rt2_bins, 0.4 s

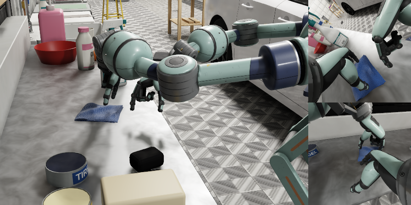R 550 243 951, -19 52 -83, 97 25 -6, 54, tips 15 0 124, 15 94 126, 7 44 74, -10 40 66. L 683 261 961, 10 22 -97, -39 90 16, 54, tips 15 0 124, 15 -94 125, 6 -44 74, -10 -40 66. Camera -75 1180 1419, 50 -78 -37, -85 -53 -1

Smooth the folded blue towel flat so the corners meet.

0 128 128 128 128 128 128 115 128 128 128 128 128 128 128 128 128 128 128 128 140 162 150 134 115 160 113 128 128 128 128 128 128 128 128 128 128 128 128
